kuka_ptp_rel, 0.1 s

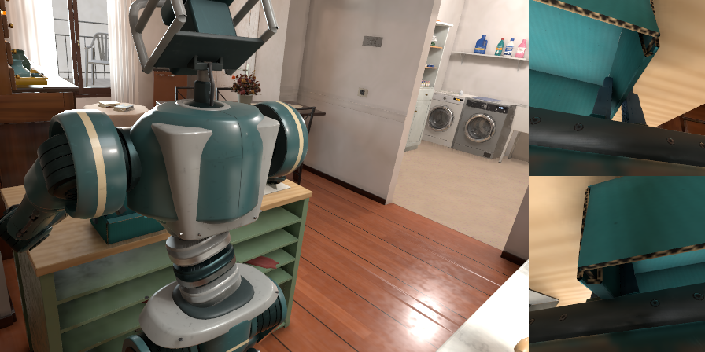R joints 46 38 -68 91 33 -66 54, 543 -197 23, 47 -1 -88, 0 100 -1, 9. L joints 45 13 -60 83 23 -82 57, 545 46 53, 44 0 -90, -2 100 -2, 14. Torso joints 454. Base. Camera -579 383 663, 69 -63 -36, -65 -76 10

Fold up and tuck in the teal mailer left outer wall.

R: PTP_REL {A1 -0.01, A2 0.03, A3 0.01, A4 0.06, A5 -0.01, A6 -0.01, A7 0.02}
R: GRIP(7.2)
L: PTP_REL {A1 -0.46, A2 0.14, A3 -0.44, A4 0.28, A5 -1.05, A6 0.36, A7 0.51}
L: GRIP(8.8)
